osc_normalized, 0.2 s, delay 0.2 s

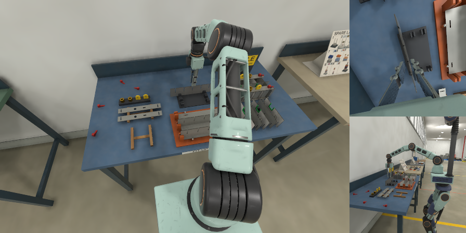R 674 -133 116, 0 0 -100, -100 1 0, 20. Base. Camera -8 121 730, 58 -12 -81, -20 -98 0

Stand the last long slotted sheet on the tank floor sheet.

[0.006, -0.003, -0.109, 0.000, 0.000, 0.000, 0.71, 0.000, 0.000, 0.000]
